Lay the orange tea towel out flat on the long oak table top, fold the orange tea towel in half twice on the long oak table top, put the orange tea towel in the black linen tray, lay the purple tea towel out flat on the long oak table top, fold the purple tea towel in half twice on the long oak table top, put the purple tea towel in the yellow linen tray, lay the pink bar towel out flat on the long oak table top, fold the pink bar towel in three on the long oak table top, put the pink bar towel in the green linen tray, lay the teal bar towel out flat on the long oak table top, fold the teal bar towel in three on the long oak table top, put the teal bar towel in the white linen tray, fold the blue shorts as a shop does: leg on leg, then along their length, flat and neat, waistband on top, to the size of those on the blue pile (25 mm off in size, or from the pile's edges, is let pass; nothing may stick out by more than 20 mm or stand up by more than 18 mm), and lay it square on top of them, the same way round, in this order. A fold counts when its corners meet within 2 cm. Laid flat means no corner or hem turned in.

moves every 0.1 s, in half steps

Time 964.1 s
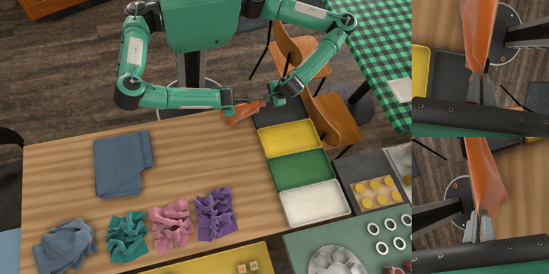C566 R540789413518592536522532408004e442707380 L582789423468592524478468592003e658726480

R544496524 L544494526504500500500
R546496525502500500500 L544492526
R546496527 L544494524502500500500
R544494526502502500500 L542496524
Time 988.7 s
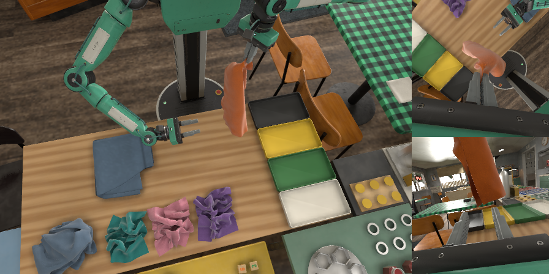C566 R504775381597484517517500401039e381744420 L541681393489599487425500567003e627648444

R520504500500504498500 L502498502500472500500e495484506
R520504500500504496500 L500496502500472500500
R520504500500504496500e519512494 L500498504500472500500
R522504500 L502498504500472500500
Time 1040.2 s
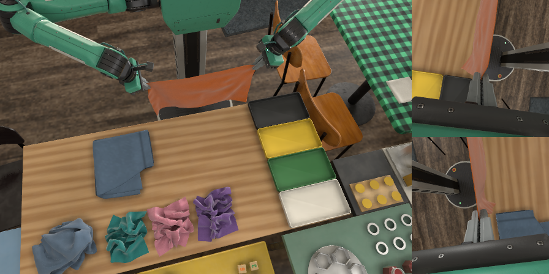C566 R455724397532591525522518404002e356671430 L557724420460591507477483596002e643640475

L500498504
L499498506
R502498504
hold
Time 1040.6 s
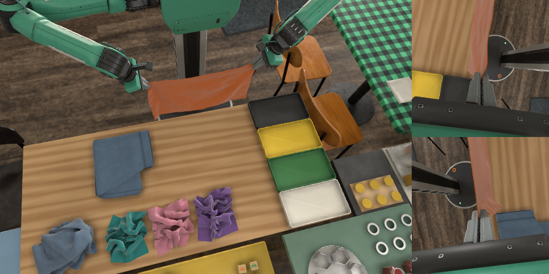C566 R455724397533591525522518404002e356670430 L557724421460591507477483596002e643640476

hold
hold
hold
hold
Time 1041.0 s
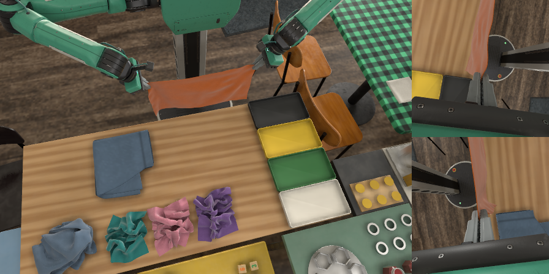C566 R455724397533591525522518404002e356670430 L557724421460591507477483596002e643640476

hold
hold
R502502502 L502504502
R502512502e502516496 L502514502e498516496
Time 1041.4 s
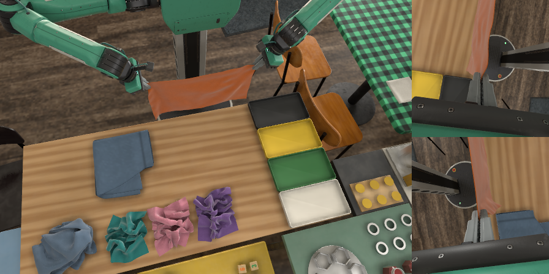C566 R455725397533591525522518404002e356670429 L557725421460591507477483596002e643640476

R500526502e502532498 L500528504e498532498
R500540502e502542498 L500540504e498544496
R500550502e502542496 L500550502e499546492
R502550502e502542496 L502550502e499546492
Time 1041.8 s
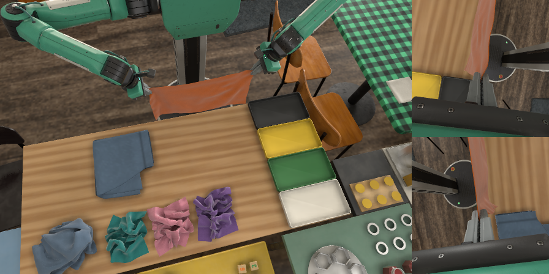C566 R455735397533591525522518404002e356679429 L557735421460591507477483596002e643648475

R502542502e502542498 L502542502e499544494
R500538504e502540498 L502538504e498542496
R500534504e502538498 L500536504e498540498
R500536502e502538498 L500538502e498542496
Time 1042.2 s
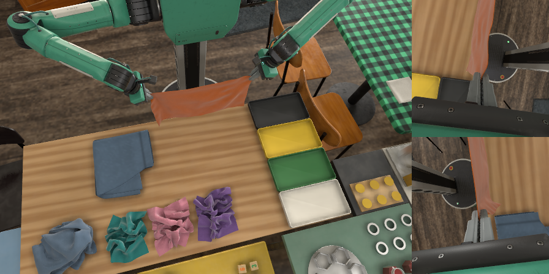C566 R455743397533591525522518404002e356688429 L557743421460591507477483596002e643657475

R500540502e502540496 L502540502e498542496
R502538502e502538498 L502536502e498540496
R502536502e502538498 L502536502e498540498
R500534504e502538498 L500536502e498542498
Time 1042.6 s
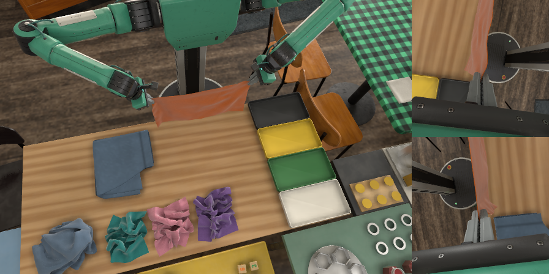C566 R455752397533591525522518404002e356696429 L557752421460591507477483596002e643666475

R500530504e502538498 L500530504e498542500
R500518502e502526498 L500518504e500528500
Le498512498
hold
R502500504500498500500
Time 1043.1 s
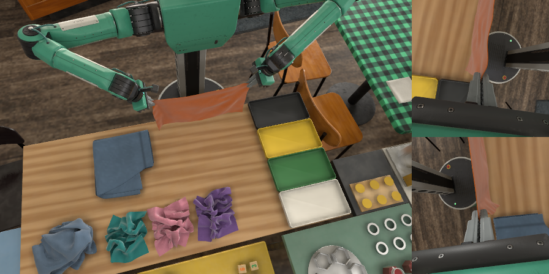C566 R455755397533591525522518404002e356702429 L557755421460591507477483596002e643671476

hold
L502500502
hold
R500498502
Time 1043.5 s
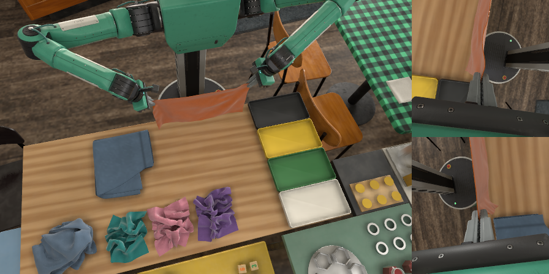C566 R455755397532591525523518404002e356702429 L557755421460591507477483596002e643671476

hold
hold
hold
hold
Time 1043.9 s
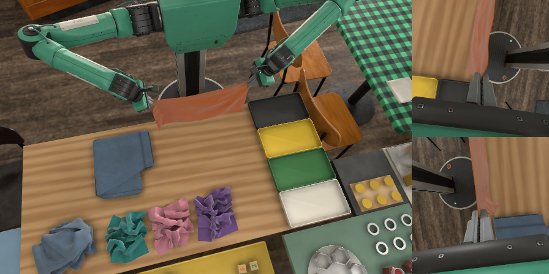C566 R455755397532591525523518404002e356702429 L557755421460591507477483596002e643671476

hold
R495504528508500501500 L493504527510500503500e509518495
R491508551518500504500 L487508551520502504500e517536494
R488510561522500506500 L486510561524502504500e521546492
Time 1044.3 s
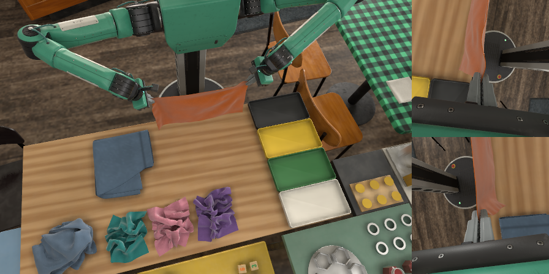C566 R454756402532590530523524406002e355703430 L555756426458590513478476594002e645675475

R488510561522500506500 L486510561523500506500e521546492
R490510559523500506500 L486510561523500506500e521546494
R490514557523500506500 L486514559523500506500e519548492
R489530547518500504500e494526503 L489530547518500504500e511540487
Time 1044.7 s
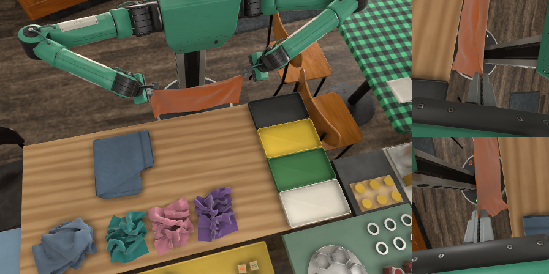C566 R452759414528585545521540411002e354705432 L552759438455585528479459589002e650685474

R492548535512500503500 L494548536514500503500e510546483
R493556529512500503500 L495558530512500503500e510554481
R495554528512500503500 L495560530510500503500e508548479
R493556529510500501500e498528498 L495560532510500503500e504544480
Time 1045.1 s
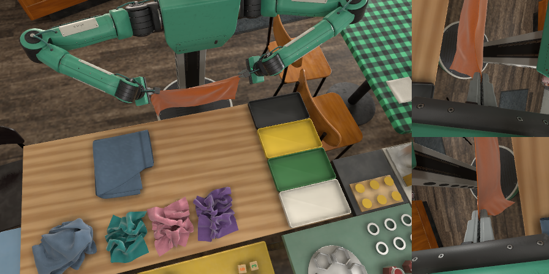C566 R450770421526581553520549415002e353710432 L551771445453581536480451585002e652695471

R491554529508500501500 L495554530510500503500e506552484
R492534519 L496532520e505542492
R497508508502500502500 L499510508e502516496
Le498502498
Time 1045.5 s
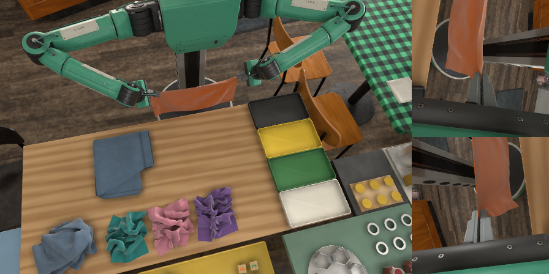C566 R449778425525579556520553417002e353714432 L550778449452578539481447582002e653702469

hold
L500498502
hold
hold
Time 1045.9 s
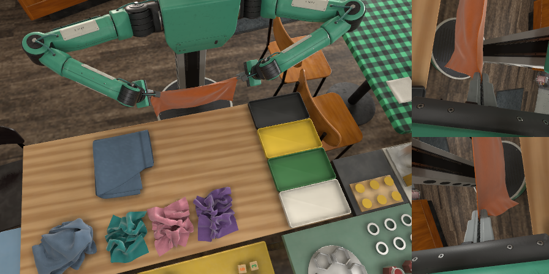C566 R449778425525579556519553417002e353714432 L550778449452578539481447582002e653702469

R502500500
L502500500
hold
hold
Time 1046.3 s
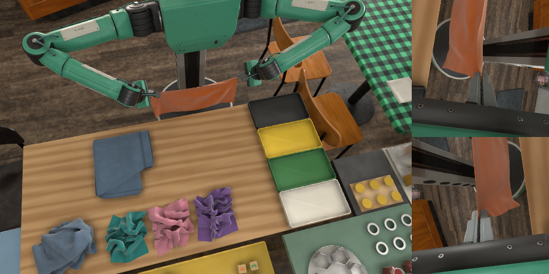C566 R449778424525579556519553417002e353714432 L550779448452578539481447582002e653702469

hold
hold
L500498502
hold
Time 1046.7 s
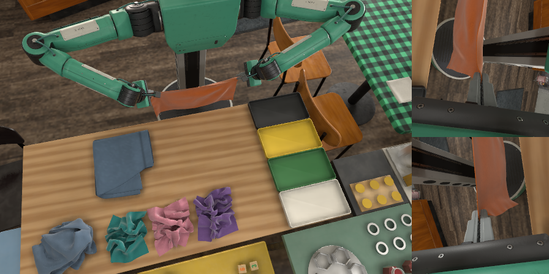C566 R449778424525579556519553417002e353714432 L550778448452578539481447582002e653702469

hold
hold
hold
hold
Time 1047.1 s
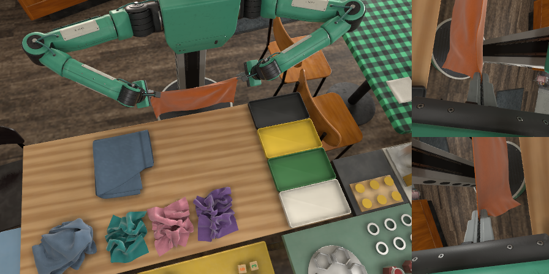C566 R449778424525579556519553417002e353714432 L550778448452578539481447582002e653702469

hold
hold
hold
hold
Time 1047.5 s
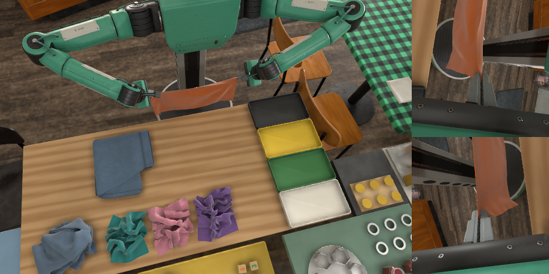C566 R449778424525579556519553417002e353714432 L550778448452578539481447582002e653702469

hold
hold
hold
hold
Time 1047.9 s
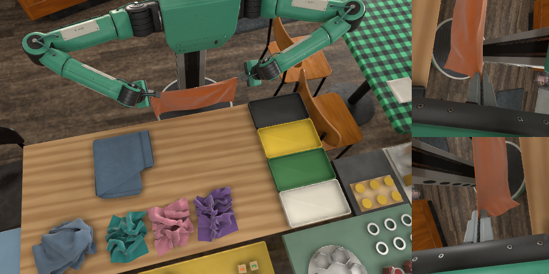C566 R449778424525579556519553417002e353714432 L550778448452578539481447582002e653702469

hold
hold
R504516480500498502500 L506516482502502496500
R508532459499496506500 L512532463503504492500
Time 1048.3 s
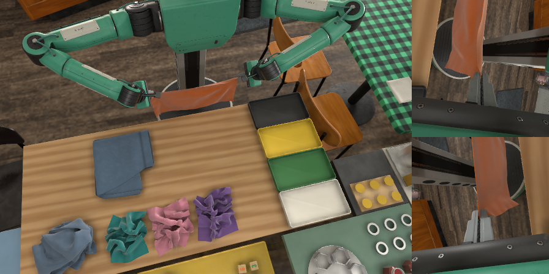C566 R449779423524579556520553417002e354714430 L551780447453579540481447582002e652702467

R511540449499496508500 L515538451503504492500
R511538451499496508500 L515538451503504492500
R510534455499494508500 L514536455503506492500
R509534453497494508500 L514534455503506492500
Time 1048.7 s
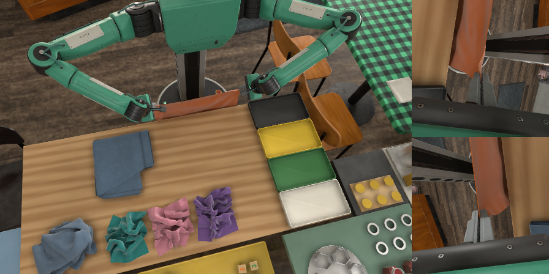C566 R451788412517580557520554418002e362712417 L554788436459580544481445581002e647705458

R511532451 L515532453
R513528449e538498458 L513532451e483514468
R515526449 L513530449e485514472
R513526453 L515526449e484516474
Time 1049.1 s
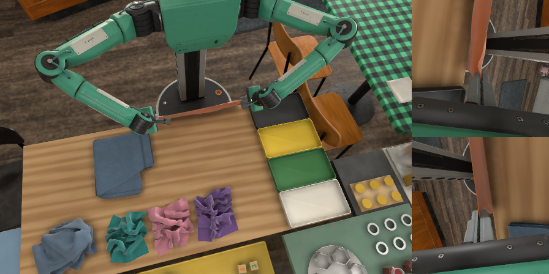C566 R454795400515581557520554418002e370712409 L556795425461580545481445581002e643708451

R512528455 L515526449e482518474
R513526451e538506466 L513524449
R511528451 L511526451
R511526451 L509526451
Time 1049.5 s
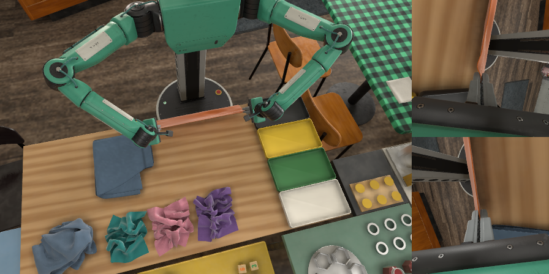C566 R457801390515581557520554418002e377714402 L559801414461580545481445581002e640711445

R511524453 L511526449
R511518449 L513522447
R513518445 L513520447
R516518443 L513520447
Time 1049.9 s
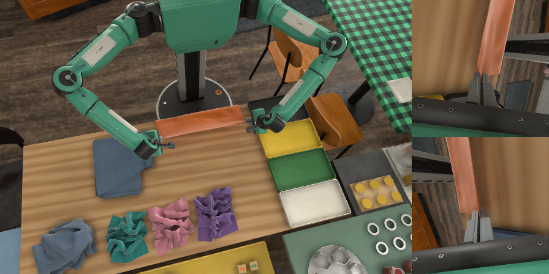C566 R459806378515581557520554418002e385717396 L562806402461580545481445581002e636716440

R517518445e549512469 L511518447
R517516445 L513518447
R515516445 L513518447
R513518449 L513518449e467520471
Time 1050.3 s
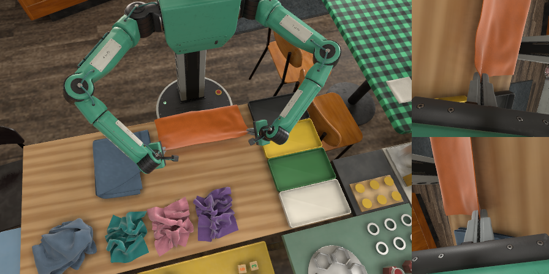C566 R463810366515581557520554418002e394721390 L564811390461580545481445581002e630721434

R511518453 L513518453
R510516457 L512516455
R512516457 L512518457
R514514457 L512516457
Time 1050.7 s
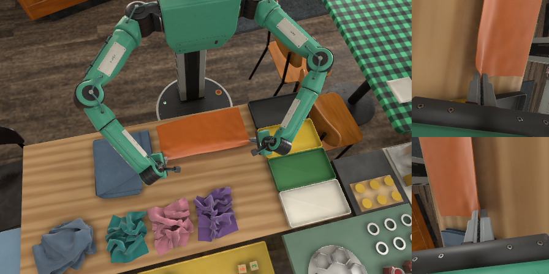C566 R465814355515581557520554418002e403725387 L567815380461580545481445581002e624726429

R512516457 L512516459
R508518459 L512514459
R505514466 L507512467
R504510476 L507510475
